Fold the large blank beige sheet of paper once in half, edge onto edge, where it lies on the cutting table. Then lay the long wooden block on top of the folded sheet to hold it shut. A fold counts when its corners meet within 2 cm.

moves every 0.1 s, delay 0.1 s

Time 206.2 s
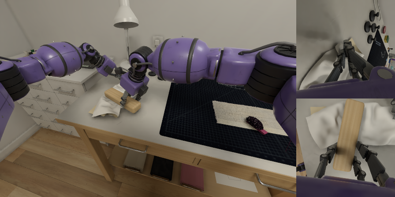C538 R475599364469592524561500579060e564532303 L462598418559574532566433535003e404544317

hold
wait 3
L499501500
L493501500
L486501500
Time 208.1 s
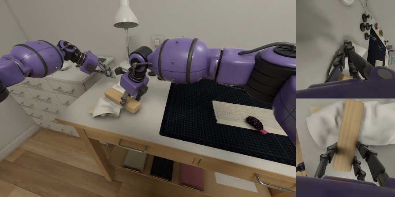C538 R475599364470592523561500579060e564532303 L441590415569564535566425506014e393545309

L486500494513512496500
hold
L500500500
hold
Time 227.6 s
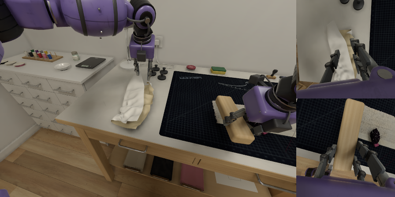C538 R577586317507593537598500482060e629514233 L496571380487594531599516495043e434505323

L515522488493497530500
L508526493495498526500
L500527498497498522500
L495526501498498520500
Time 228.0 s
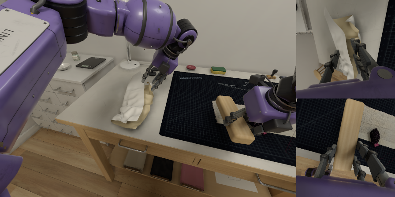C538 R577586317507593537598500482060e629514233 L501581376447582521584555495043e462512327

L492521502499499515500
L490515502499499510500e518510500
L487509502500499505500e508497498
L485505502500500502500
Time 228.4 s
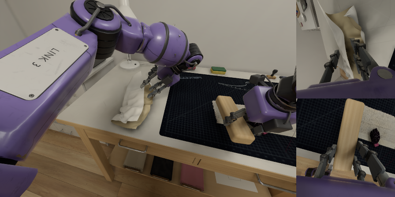C538 R577586317507593537598500482060e629514233 L498590377431570518571571496043e471517326

L484502501
L483503502
L484503502
L485503501
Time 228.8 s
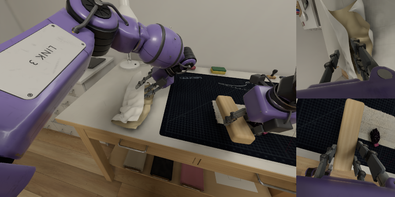C538 R577585317507593537598500482060e629514233 L491591378430570518570571496043e466515327

L491501500
L497500500
hold
hold
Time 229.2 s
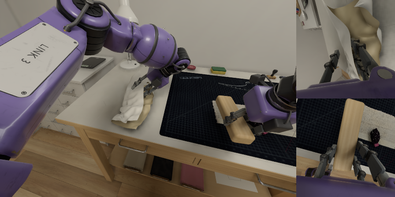C538 R577585317507593537598500482060e629514233 L488592378431570518570571495043e464515327

hold
hold
L500500500
L501500501
hold
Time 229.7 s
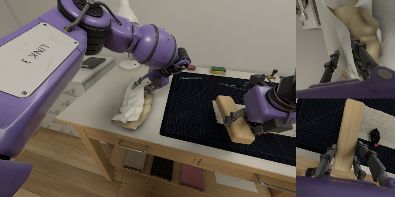C538 R577585317507593537598500482060e629514233 L488592378431570518570571495043e464515327

hold
hold
L497496500500500500483
L495493501500500499469
L494491502500500498500
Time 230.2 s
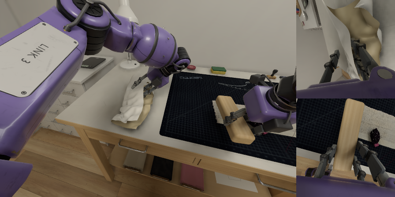C538 R577585317507593537598500482060e629514233 L487590378431570518570571495043e463514327

L494490502500500496464
L492489502500500492500
L489488502500500488500
L486488502499501484500
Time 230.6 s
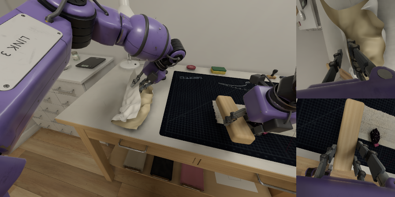C538 R577585317507593537598500482060e629514233 L483586379439577518578562495004e453509326

L484488503498501480500
L482489503498501478500
L481489503498501477500
L481491503498501476500
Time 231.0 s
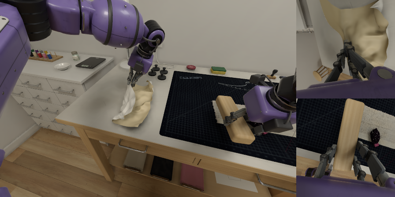C538 R577585317507593537598500482060e629514233 L476581380467593517593535492004e429506322

L481492503498500475500e446502480
L480494503497501475500
L482493504498501476500
L488497502499500485500
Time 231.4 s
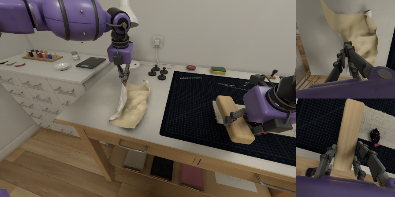C538 R577586317507593537598500482060e629514233 L468578382503599514600498490004e408509314

hold
L501500500
R501499500
hold
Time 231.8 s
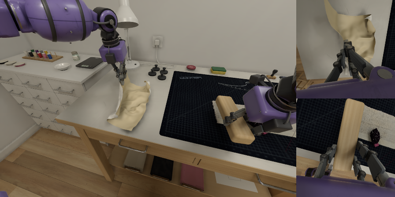C538 R577586317507593537598500482060e629514233 L467577382508599513599494490004e405510312

L499500499
hold
hold
hold
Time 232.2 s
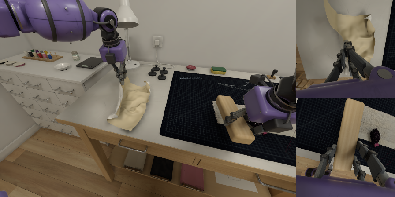C538 R577586317507593537598500482060e629514233 L467577382507599513599494491004e405510312

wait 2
R472495509501498500500 L500500500
R445492519501497500500
R433491524500496500500e472493565
R433491524501495500500e466490561 L498501501500500499500
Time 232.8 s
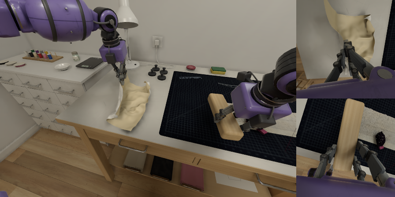C538 R562584323506593537599500485060e622512252 L467577382507599513599494491004e405510312

R435490522501495500500e462491557 L496500500500500496500
R436490520501496501500e458492552 L494500500501500492500
R437491521501496501500e456495547 L492501501501500490500
R438492522502496501500e454496542 L491501501501500490500
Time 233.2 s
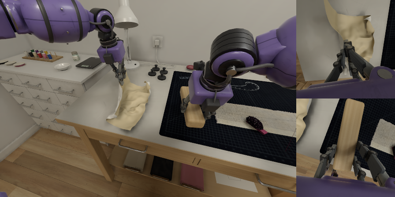C538 R534580333504593536600500491060e604509276 L465578383515598514599486490004e400511310

R441495522e452498538 L491501501501500491500
R445498521502498501500e452500533 L492500501501500491500
R448501521e452503529 L492501501501500491500
R450502521e452504525 L492501501501500490500
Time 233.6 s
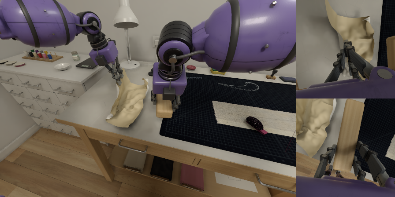C538 R509579342502593537600500494060e583509292 L462578383529595515596473490004e394514305

R455506519501500500500e456507521 L492501501501500490500
R461510517e460509517 L492500501501500491500
R471516513e470510512 L492500501501500491500
R480521509 L493501501501500491500
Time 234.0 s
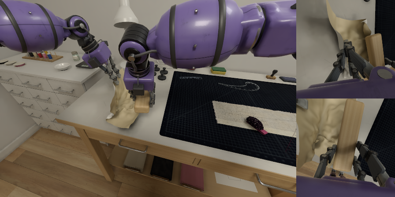C538 R490583350503593537600499494060e565513299 L459578384542589517591460490004e389516301

R489522505 L492501501501500491500
R495521503 L493500501501501491500
R498519502 L495500500500500494500
R500517500 L499500500500500498500
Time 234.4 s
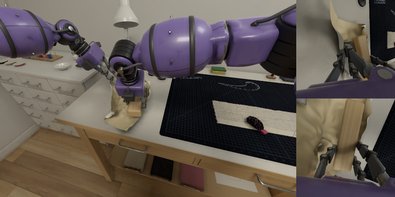C538 R485593352502593537600500494060e561518302 L455578384553583517585448489004e386518298

R501515500
R501514500
R500508500
hold
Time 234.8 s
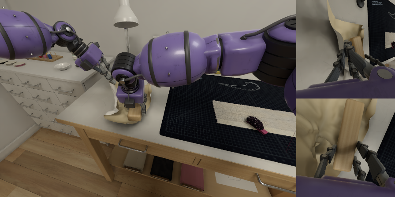C538 R485599353502593538600500494060e561522302 L455579384554583517584448489004e385518298

hold
hold
hold
hold
